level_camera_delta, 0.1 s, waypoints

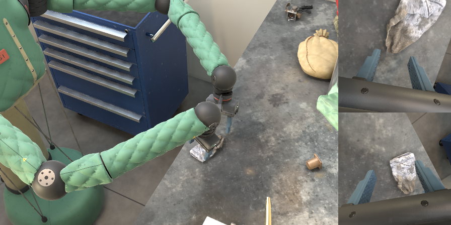R 19 1201 895, -13 98 15, -62 -19 76, 70. L 104 1261 1033, -6 95 -29, -88 8 46, 50. Camera 1310, -5 75 66, 100 7 0

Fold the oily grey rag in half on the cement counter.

R500500501500500500500 L499507495502498492500
